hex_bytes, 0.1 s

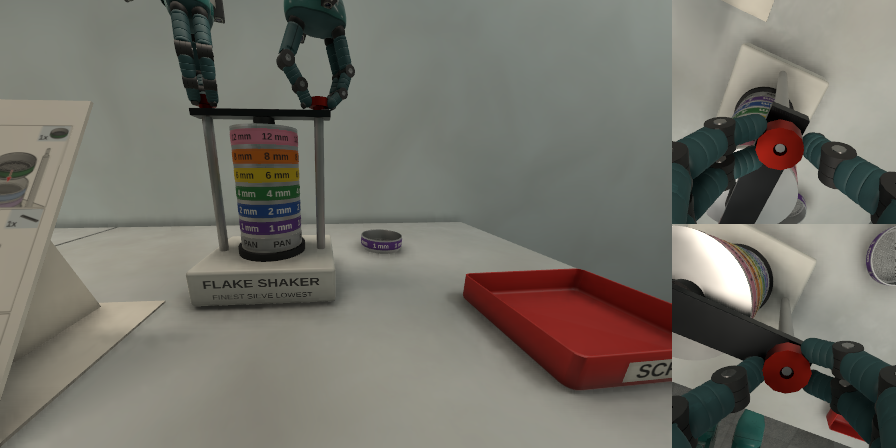R -28 -99 380, 0 100 0, 85 0 52, 20, tips 0 -19 145, 12 19 146, -12 18 146. L -196 -100 372, 2 100 1, -42 0 91, 21, tips 0 19 145, 12 -19 146, -12 -20 146. Base. Head -16 14. Camera 200, 0 25 97, 100 0 0

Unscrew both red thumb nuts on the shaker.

7FA7FE8057FC7FD583F4C8008008008008008008008008008048007FF7FD806574F36800800800800812802800800800800800800800800
